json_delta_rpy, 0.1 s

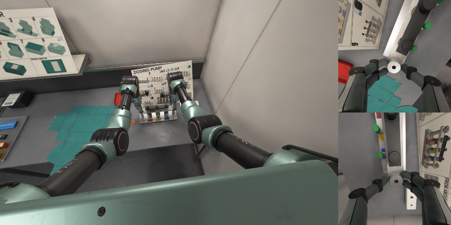R 611 -101 121, 0 0 -100, 100 -1 0, 29, tips 0 -23 146, 12 23 147, -12 24 147. L 611 123 122, 0 0 -100, -93 -37 0, 27, tips 0 22 145, 12 -23 147, -12 -21 146. Base. Head -7 57. Camera 125 -9 807, 54 -7 -84, -13 -99 0

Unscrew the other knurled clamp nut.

{"right": {"position": {"x": -0.1, "y": 1.2, "z": -0.3}, "rotation": {"roll": 0.0, "pitch": 0.1, "yaw": -12.5}, "grip": 0.25}, "left": {"rotation": {"roll": 0.5, "pitch": -0.1, "yaw": -12.6}, "grip": 0.23, "thumb": {"thumb_x": 0.0, "thumb_y": 2.5, "thumb_z": 0.2}}}
